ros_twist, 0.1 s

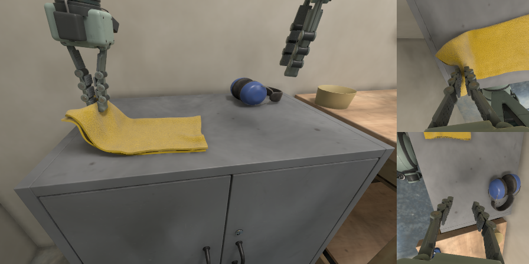R 515 -269 168, 21 -1 -98, 92 -34 20, 50. L 531 144 96, 1 12 -99, -10 -99 -12, 8. Camera 157 -14 219, 86 -13 -50, -16 -99 0

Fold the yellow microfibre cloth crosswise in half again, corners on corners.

right_twist: {linear: {x: 0.000, y: 0.000, z: 0.000}, angular: {x: 0.00, y: 0.00, z: 0.00}}
right_gripper: {position: 0.050}
left_twist: {linear: {x: -0.005, y: -0.140, z: 0.086}, angular: {x: 0.23, y: -0.03, z: 0.00}}
left_gripper: {position: 0.006}
